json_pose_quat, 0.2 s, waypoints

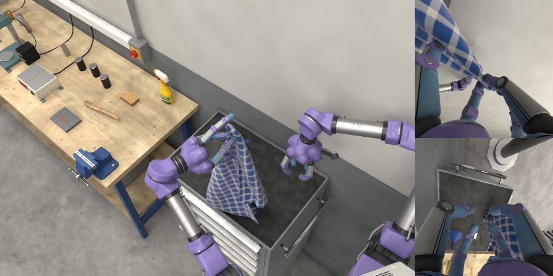R 442 -404 311, 2 13 -99, 58 81 12, 53, tips 0 -40 179, 33 0 179, 0 33 180, -32 0 179. L 637 -229 565, -36 -93 -5, 93 -36 3, 0, tips 0 10 182, 116 0 177, 0 -8 183, -116 0 177. Camera 166 390 1640, 40 -43 -81, -80 -60 -7
{"right": {"position": [0.442, -0.404, 0.311], "rotation": [0.010, -0.302, -0.951, -0.066], "gripper": 0.053, "thumb": [0.000, -0.040, 0.179], "index": [0.033, 0.000, 0.179], "middle": [0.000, 0.033, 0.180], "ring": [-0.032, 0.000, 0.179]}, "left": {"position": [0.637, -0.229, 0.565], "rotation": [0.397, 0.603, 0.401, -0.564], "gripper": 0.000, "thumb": [0.000, 0.010, 0.182], "index": [0.116, 0.000, 0.177], "middle": [0.000, -0.008, 0.183], "ring": [-0.116, 0.000, 0.177]}}

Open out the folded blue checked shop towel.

{"right": {"position": [0.434, -0.408, 0.308], "rotation": [0.020, -0.303, -0.951, -0.050], "gripper": 0.041, "thumb": [0.000, -0.033, 0.178], "index": [0.028, 0.000, 0.178], "middle": [0.000, 0.028, 0.178], "ring": [-0.027, 0.000, 0.178]}, "left": {"position": [0.637, -0.228, 0.600], "rotation": [0.415, 0.599, 0.403, -0.554], "thumb": [0.000, -0.009, 0.171], "index": [0.115, 0.000, 0.177], "middle": [0.000, 0.018, 0.168]}}
